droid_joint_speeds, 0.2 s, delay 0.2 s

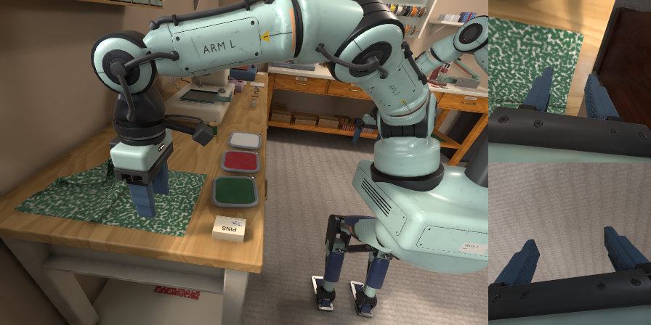R joints -38 52 -23 95 -7 34 28, 364 3 685, 0 0 -100, 0 100 0, 94. L joints -35 -51 -120 54 -29 75 -13, -331 687 837, 0 0 -100, -100 0 0, 47. Torso joints 241. Camera -609 525 1118, 84 3 -55, 10 -99 9

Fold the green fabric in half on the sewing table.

[0.00, 0.00, 0.00, 0.00, 0.00, 0.00, 0.00, 0.00, -0.06, -0.07, -0.19, 0.30, 0.01, -0.40, 0.00, 0.69, 0.000]
